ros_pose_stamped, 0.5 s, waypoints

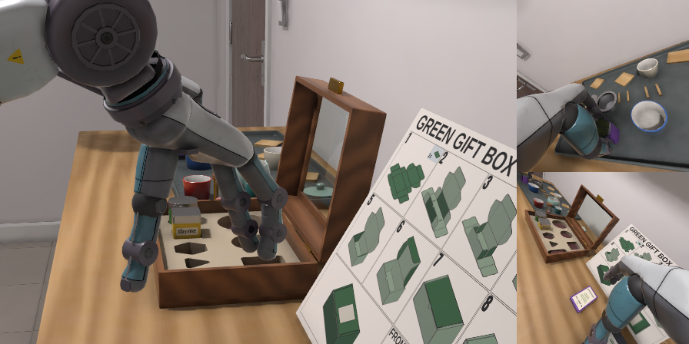R 647 -564 164, 0 0 -100, 85 53 0, 119, tips 21 -14 152, 30 130 154, 6 130 155. L 709 470 63, 0 0 -100, -88 -48 0, 23, tips 21 -27 153, 22 -87 155, 9 -54 80. Base. Camera 582 -1235 423, 17 95 -26, 98 -17 1
right_pose: {position: {x: 0.6475, y: -0.5644, z: 0.1644}, orientation: {x: -0.485, y: -0.874, z: 0.002, w: 0.001}}
right_gripper: {position: 0.1190}
right_thumb: {thumb_x: 0.0213, thumb_y: -0.0135, thumb_z: 0.1519}
right_index: {index_x: 0.0299, index_y: 0.1296, index_z: 0.1536}
right_middle: {middle_x: 0.0058, middle_y: 0.1303, middle_z: 0.1545}
left_pose: {position: {x: 0.7090, y: 0.4703, z: 0.0625}, orientation: {x: 0.860, y: -0.511, z: -0.002, w: 0.000}}
left_gripper: {position: 0.0231}
left_thumb: {thumb_x: 0.0213, thumb_y: -0.0268, thumb_z: 0.1534}
left_index: {index_x: 0.0223, index_y: -0.0866, index_z: 0.1549}
left_middle: {middle_x: 0.0091, middle_y: -0.0541, middle_z: 0.0803}
base: {forward: 0.0000, left: 0.0000, turn_left: 0.000}

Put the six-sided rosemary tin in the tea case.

right_pose: {position: {x: 0.6472, y: -0.5646, z: 0.1645}, orientation: {x: -0.485, y: -0.874, z: 0.002, w: 0.001}}
right_thumb: {thumb_x: 0.0213, thumb_y: -0.0134, thumb_z: 0.1520}
right_index: {index_x: 0.0300, index_y: 0.1295, index_z: 0.1536}
right_middle: {middle_x: 0.0057, middle_y: 0.1302, middle_z: 0.1545}
left_pose: {position: {x: 0.7075, y: 0.4500, z: 0.1391}, orientation: {x: 0.858, y: -0.514, z: 0.000, w: 0.000}}
left_gripper: {position: 0.0091}
left_thumb: {thumb_x: 0.0224, thumb_y: -0.0414, thumb_z: 0.1511}
left_index: {index_x: 0.0244, index_y: -0.0717, index_z: 0.1518}
left_middle: {middle_x: 0.0091, middle_y: -0.0561, middle_z: 0.0782}
